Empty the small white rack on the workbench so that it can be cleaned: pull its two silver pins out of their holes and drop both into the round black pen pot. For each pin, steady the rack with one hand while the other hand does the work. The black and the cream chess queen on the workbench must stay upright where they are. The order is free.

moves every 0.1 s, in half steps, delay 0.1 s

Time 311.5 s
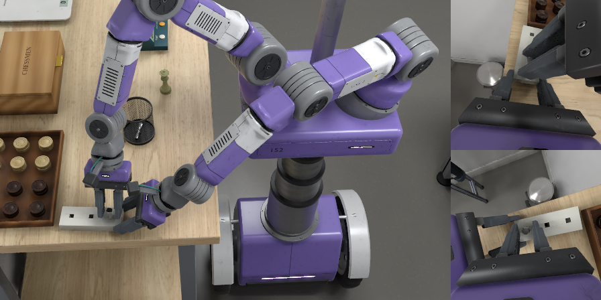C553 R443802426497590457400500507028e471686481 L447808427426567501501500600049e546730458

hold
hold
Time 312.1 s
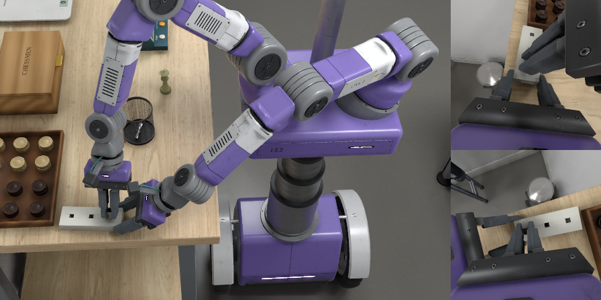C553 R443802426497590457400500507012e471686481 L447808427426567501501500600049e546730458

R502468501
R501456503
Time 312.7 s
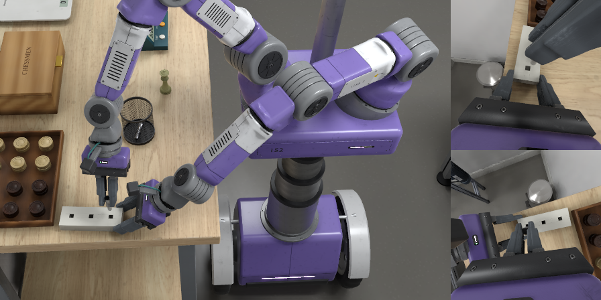C553 R443789428497590457400500507012e480678485 L447808427426567501501500600049e546730458

hold
hold
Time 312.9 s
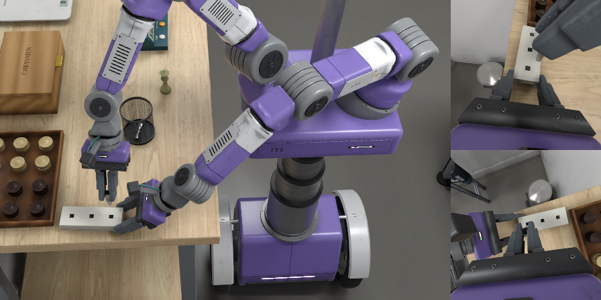C553 R443787429497590457400500507012e481677485 L447808427426567501501500600049e546730458

R504484520
R507468544500502500500
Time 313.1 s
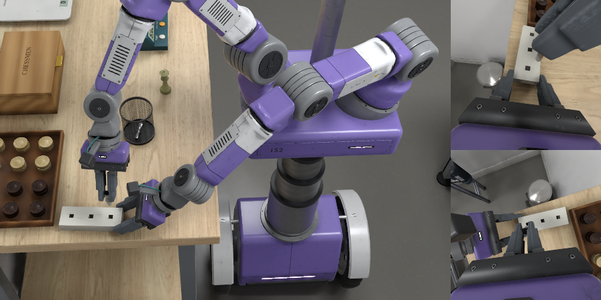C553 R443788428497590457400500507012e481677485 L447808427426567501501500600049e546730458

R512458571500506500500
R515458586503506499500
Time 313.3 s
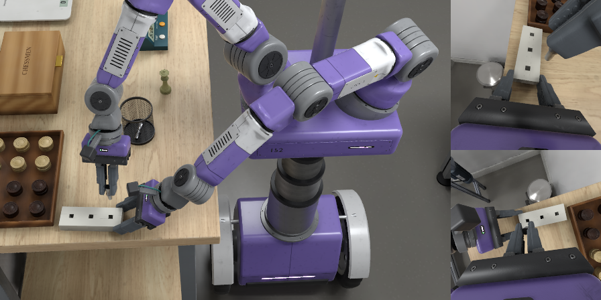C553 R443784433497590457400500508012e484675489 L447808427426567501501500600049e546730458

R516462593503506499500
R516470597503506499500
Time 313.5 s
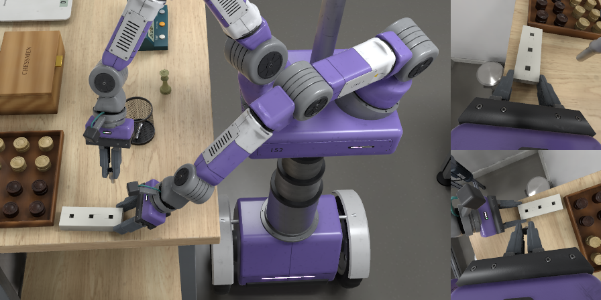C553 R445780442495590457401500510012e490671494 L447808427426567501501500600049e546730458

R517478600503506499500
R516482602503506499500
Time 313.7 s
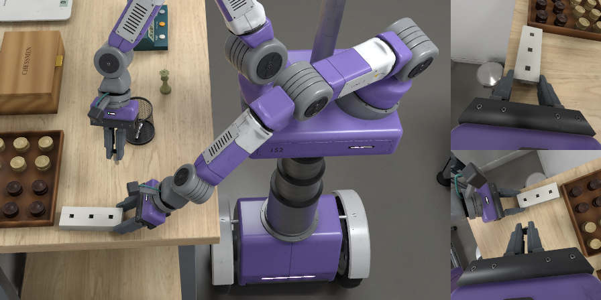C553 R447776452494591458401500513012e496668499 L447808427426567501501500600049e546730458

R516488602504504497500
R518492603504504497500
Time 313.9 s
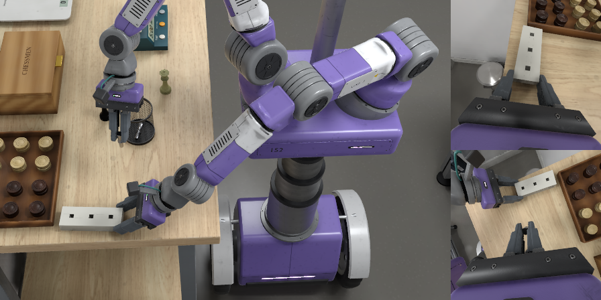C553 R448774463494591459401500515012e501667503 L447808427426567501501500600049e546730458

R518498603503506499500
R518502598504506500500
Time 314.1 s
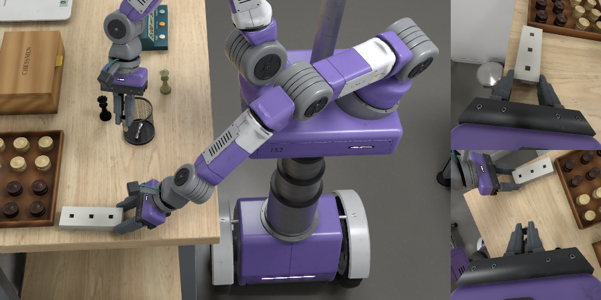C553 R450773473494591460401500516012e505666506 L447808427426567501501500600049e546730458

R514506583504506500500
R511506564503504499500
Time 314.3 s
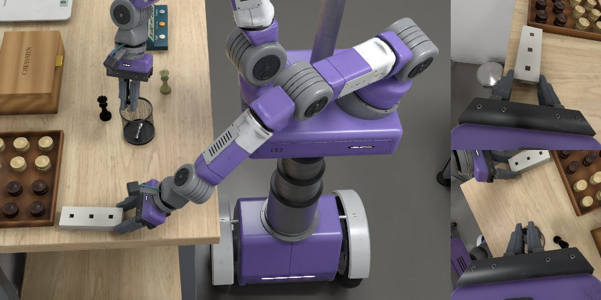C553 R452773484492592461402500519012e508665508 L447808427426567501501500600049e546730458

R505506538
R502504519
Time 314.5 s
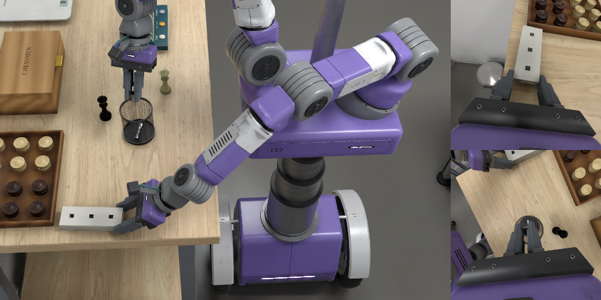C553 R453774491492592462402500521012e509665508 L447808427426567501501500600049e546730458

hold
R499500502
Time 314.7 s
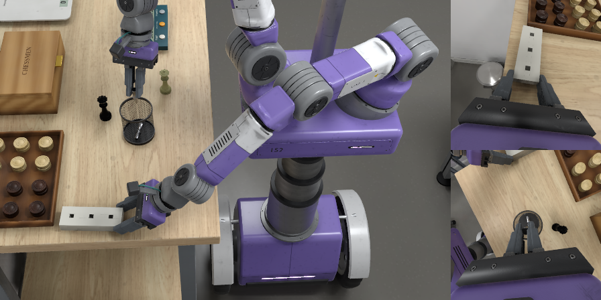C553 R454774493492592462402500521012e508665508 L447808427426567501501500600049e546730458

hold
R500500500500502500500
hold
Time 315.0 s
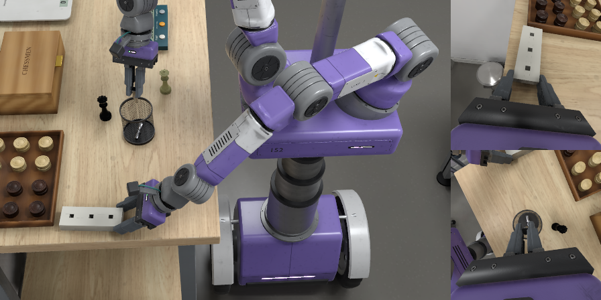C553 R453774494492592462402500521012e508665508 L447808427426567501501500600049e546730458

hold
R497520492
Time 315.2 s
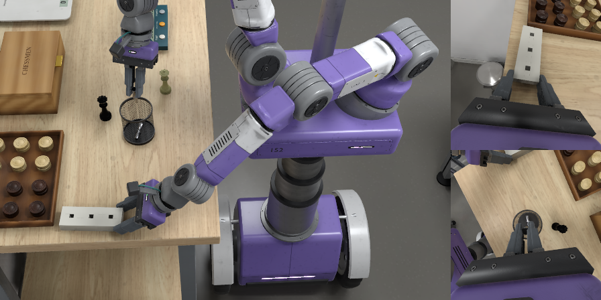C553 R453775493492592462402500521012e509665508 L447808427426567501501500600049e546730458

R495542484
R496554482
